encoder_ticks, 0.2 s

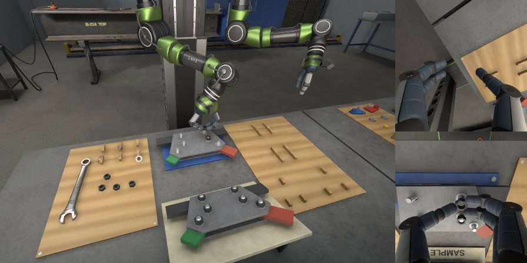R joints -40 6 78 -34 -106 -58, 405 -29 59, 0 0 -100, -9 100 0, 11, tips 0 -16 129, 12 15 131, -12 10 130. L joints 52 -6 108 40 -97 101, 349 453 164, -1 0 -100, 83 -56 0, 55, tips 0 37 146, 12 -35 146, -12 -36 146. Torso joints 843. Base. Camera 969 -243 537, -74 24 -63, 28 96 4
1596,2113,2931,1664,845,1384,11,0,-16,129,12,15,131,-12,10,130,2642,1983,3277,2505,940,3193,55,0,37,146,12,-35,146,-12,-36,146,843,0,0,2048

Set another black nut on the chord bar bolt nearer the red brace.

1595,2111,2926,1666,850,1390,0,0,-13,128,12,12,130,-12,9,129,2642,1983,3277,2505,940,3193,55,0,37,146,12,-35,146,-12,-36,146,843,0,0,2048
